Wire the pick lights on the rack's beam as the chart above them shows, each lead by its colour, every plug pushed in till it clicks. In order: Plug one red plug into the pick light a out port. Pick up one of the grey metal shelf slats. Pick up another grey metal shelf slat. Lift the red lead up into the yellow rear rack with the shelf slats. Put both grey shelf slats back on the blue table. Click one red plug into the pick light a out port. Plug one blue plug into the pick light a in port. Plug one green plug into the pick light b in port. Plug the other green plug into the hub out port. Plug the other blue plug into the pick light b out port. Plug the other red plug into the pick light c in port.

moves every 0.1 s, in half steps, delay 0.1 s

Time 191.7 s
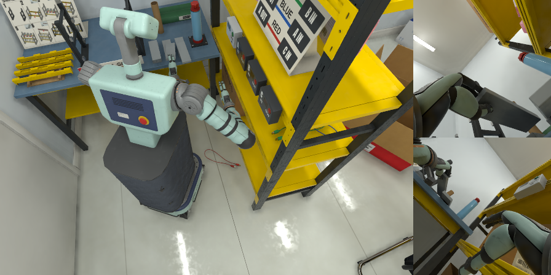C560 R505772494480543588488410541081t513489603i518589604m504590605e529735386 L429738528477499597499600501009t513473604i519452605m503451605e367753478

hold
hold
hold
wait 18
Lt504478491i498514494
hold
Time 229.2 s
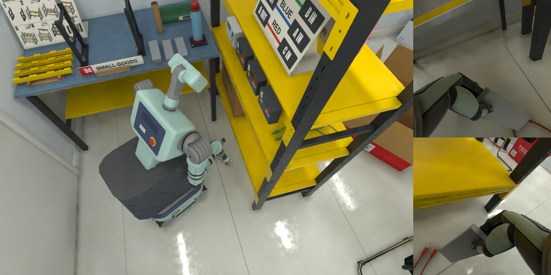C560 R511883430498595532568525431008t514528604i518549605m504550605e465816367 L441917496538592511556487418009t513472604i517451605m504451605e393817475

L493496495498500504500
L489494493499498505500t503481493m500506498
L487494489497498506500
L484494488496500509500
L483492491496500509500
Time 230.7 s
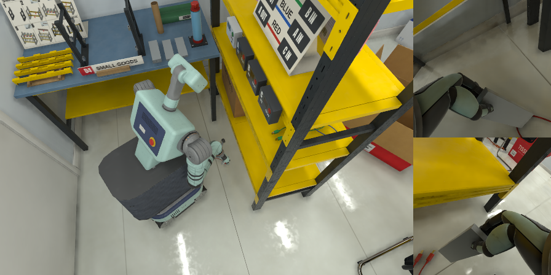C560 R510884428497595531567525430008t514528604i518549605m504550605e464816365 L435916490528596506558488419009t514472604i517451605m503451605e389817472

B461482500
B453479500
B447477500
B444475500
B442474500
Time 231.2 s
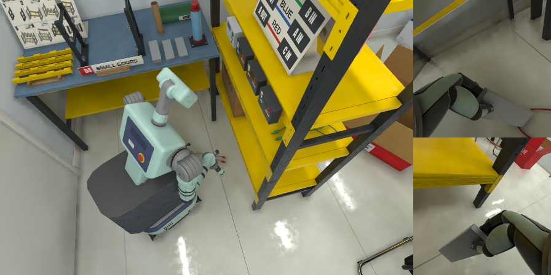C560 R499883405498595532568525431008t514528604i518549605m504550605e453816343 L423916468528596507558489419009t514472604i517451605m503451605e378817449

B442474500
Lt501481493m500506497 B445475500
B449477500
B454480500
B462483501
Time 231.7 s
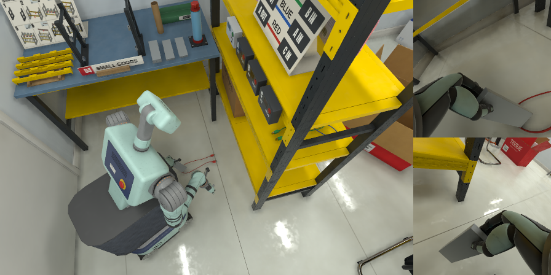C560 R484883374498595532568525431008t514528604i518549605m504550605e438816312 L408916437528596507558489419009t514473604i517451605m503451605e363817419

B471487501
B481492500
B492497500
hold
hold
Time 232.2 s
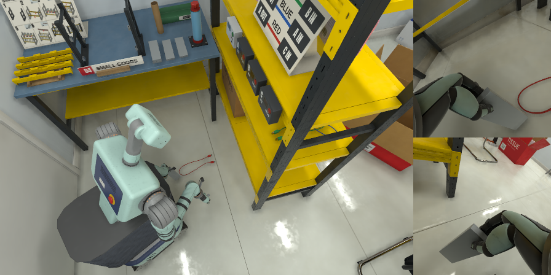C560 R477883361498595532568525431008t514528604i518549605m504550605e431816299 L401915424528596507558489419009t513473604i517451605m503452605e356817405

hold
hold
hold
hold
R496504500501500502500 L500484500
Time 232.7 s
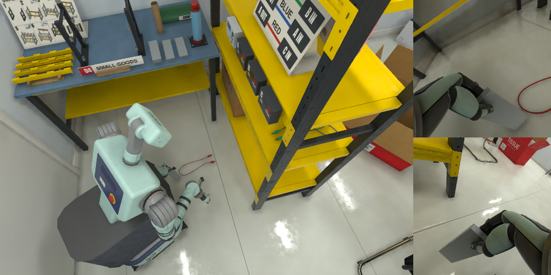C560 R477883361498595532568525431008t514528604i518549605m504550605e431816299 L401916424528596507558489419009t513473604i517451605m503452605e356817406

R490512499500500504500e517502497 L500470500
R485520497501500506500e529502495 L500466500498500501500
R482528497501500509500e529502495 L502468499496500500500
R482532497501500509500e531502498 L503474498488500500500
R482532497501498509500t501520492i499488495m500496498e531502498 L510482497485500502500
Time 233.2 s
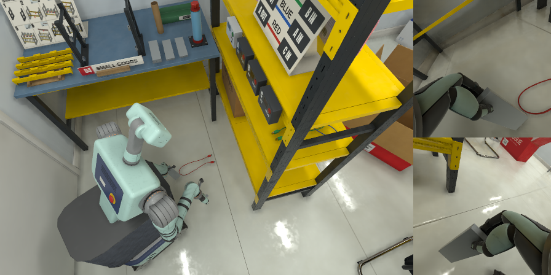C560 R473889361493594532566528431008t514528604i518549605m504550605e435816298 L402909424528596505558487419009t513473604i517452605m503452605e351816407

R482530497502498511500e526502501 L518486494483500503500
R484530496502500511500 L523488491480500502500
R485530497502500511500 L530488487480502502500
R483530498501500509500 L537488483482502501500
R480530498501500509500 L542490480482500501500
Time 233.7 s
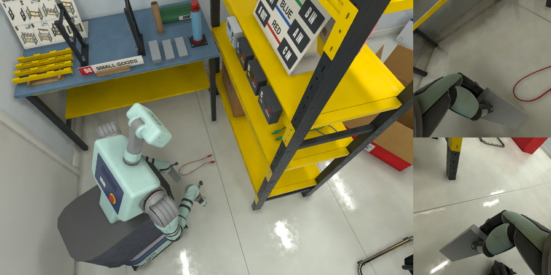C560 R468899360484593533564535431008t513529604i518549605m504550605e440817299 L407906421525596488558475422009t513473604i517452605m503452605e352816410

R481530495501500509500 L544492477482500501500t500481493
R486524496501500506500 L539496480485500502500
R489516497501498506500 L529498486489500502500
L516496491
R499498498
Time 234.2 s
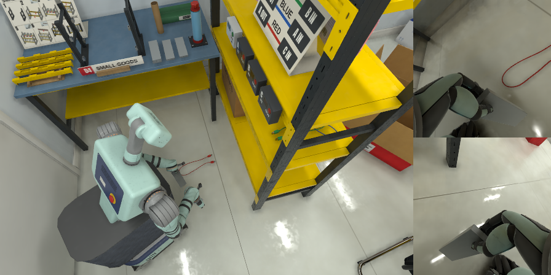C560 R463907360477592533561540432008t513529604i518549605m504550605e439817302 L418905415524594474558465427009t512473604i517452605m503451605e361817410

hold
hold
hold
Rt503519492m500494498
hold
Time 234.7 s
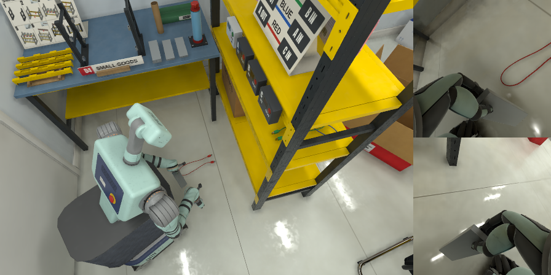C560 R463907360477592533561540432008t513529604i518549605m504550605e439817302 L418905415524594474558465427009t512473604i517452605m503451605e361817410

R503496501 L497498499
hold
hold
hold
B501502499
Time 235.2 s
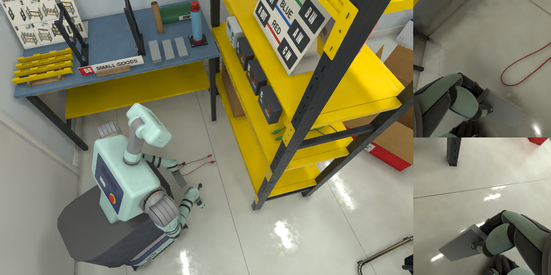C560 R464907360477592533561540432008t513529604i518549605m504550605e439817302 L418906415524594474558465427009t512473604i517452605m503451605e361817410

B503510495
B507521490
B511531485
B514540481
B517547478
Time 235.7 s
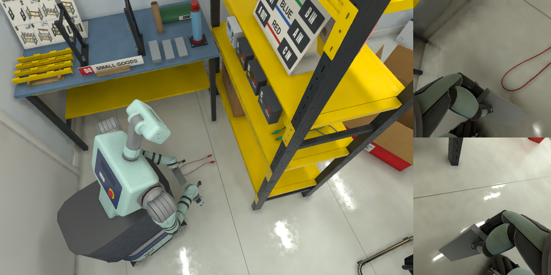C560 R462907366478592534559540430008t513529604i518549605m504550605e435817309 L417905422523594474556465425009t512473604i517452605m503451605e360817418

B520553475
B521558473
B522560471
Lt502480493i500511496 B522560471
L500496500 B521558473
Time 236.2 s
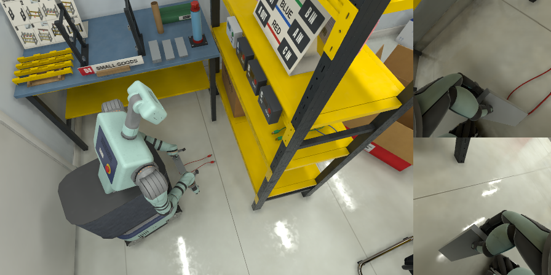C560 R455907387481592535552540425008t513529604i518549605m504550605e423817333 L417905447520594471548465420009t512473604i517452605m503451605e360817449

B520553475
B518548477
R499498498 B515541481
B511532485
B508522490
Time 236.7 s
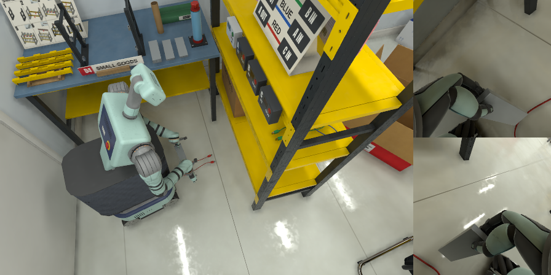C560 R451907407485592537545540420008t513529604i518549605m504550605e414817357 L418906471518593469541465416009t513473604i519452605m503451605e362817479

B504511495
B505502498
B514499500
B527499500
B540500500
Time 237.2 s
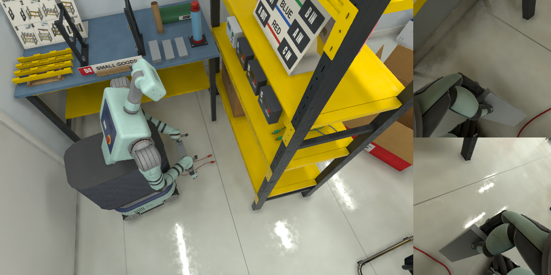C560 R453907413486592538543540419008t513529604i518549605m504550605e415817363 L421905477517594469539465415009t513473604i519452605m503451605e365817486

B550500500
B556500500
B559500499
Lt503480492i498510496 B558500499
B553500500
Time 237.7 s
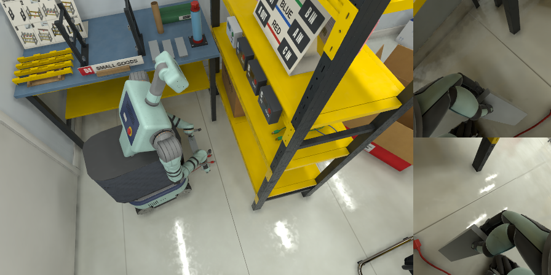C560 R478907425485592537543540419008t513529604i518549605m504550605e440817375 L447905489517594469539465415009t513473604i519452605m503451605e390817498

B545500500
Li500512495 B534500500
B522500500
hold
hold
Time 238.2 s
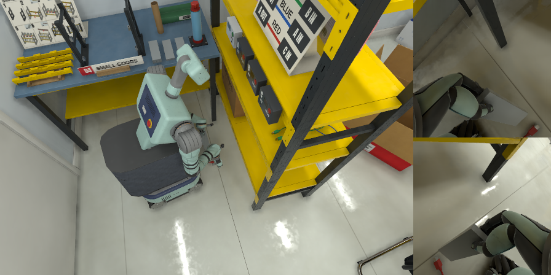C560 R498907434485592537543540419008t513529604i518549605m504550605e460817384 L467906499517594469539465415009t513472604i519451605m503451605e410817508

Rt504519492 Li498511495
hold
hold
hold
hold
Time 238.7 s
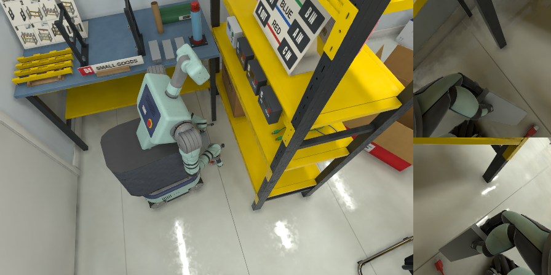C560 R498907434485592537543540419008t514529604i518549605m504550605e460817385 L467906499517594469539465415009t513472604i517451605m503451605e410817508

R499498498 L500498500
R497502499 L499502498
R498504501 L499504498
R498506501 L498506497499502498500
R497510499501500502500t501519492 L499508494497502499500
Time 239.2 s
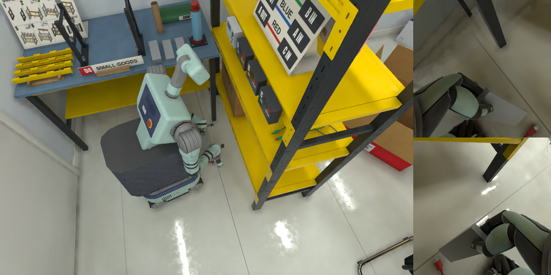C560 R497908434485592537543540419008t515529604i518550605m504550605e460817385 L467907499517594469539465415009t513472604i517451605m503451605e411817507

R497512499 L499510494
R497510499 L500510496500502500500
R496508498502498499500 L500510496499502498500
R496510498 L499510494497502499500
R497510499503500501500 L499510494
